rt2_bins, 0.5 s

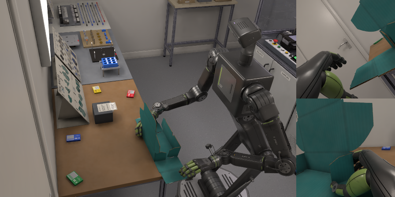R 493 -82 16, 19 84 -51, 87 10 49, 58, tips 31 18 123, 21 90 125, 4 91 125, -12 85 122, -27 87 109. L 377 252 27, 74 12 -67, -66 -11 -75, 86, tips 15 4 124, 21 -98 126, 4 -97 125, -12 -98 122, -27 -94 107. Base. Camera 898 1187 1278, -24 -76 -60, -96 27 4

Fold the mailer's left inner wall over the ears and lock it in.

0 128 128 128 128 128 128 68 128 128 128 128 128 128 128 128 128 128 128 128 128 128 128 153 120 167 130 122 128 26 128 128 128 128 128 128 128 128 128 128 128 128 128 128 128 128 128 128
